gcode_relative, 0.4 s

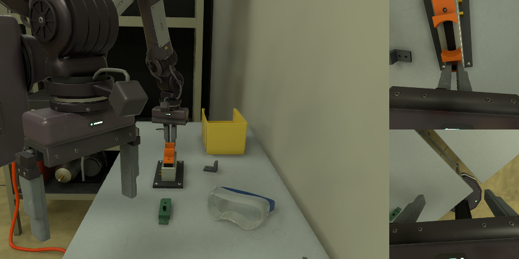R 441 48 254, 0 0 -100, 0 -100 0, 110. L 55 613 88, 1 0 -100, -90 -44 -1, 9. Base. Camera 751 -150 460, -59 75 -30, 78 62 2

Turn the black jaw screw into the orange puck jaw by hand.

T2 G91 G1 X0.1 Y0.4 Z0.0 A-0.2 B0.0 C-16.8 S6.8
